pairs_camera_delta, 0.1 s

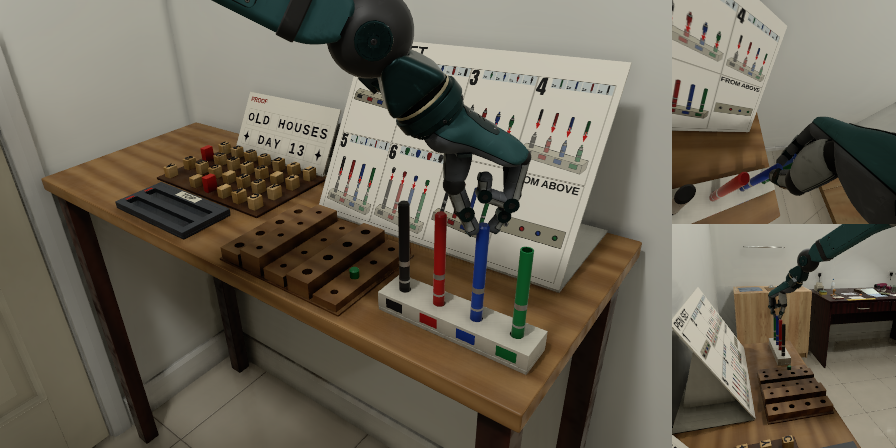R 155 -1 603, 7 87 48, 100 -8 1, 0, tips 16 37 124, 16 60 124, 7 45 62. Camera 1257, -7 -87 -48

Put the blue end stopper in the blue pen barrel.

position x=+0 y=-2 z=-2 rotation rx=-0.1 ry=+0.1 rz=+0.0 grip=-1 thumb thumb_x=+1 thumb_y=+12 thumb_z=-4 index index_x=+1 index_y=-10 index_z=-3 middle middle_x=+0 middle_y=+0 middle_z=+0
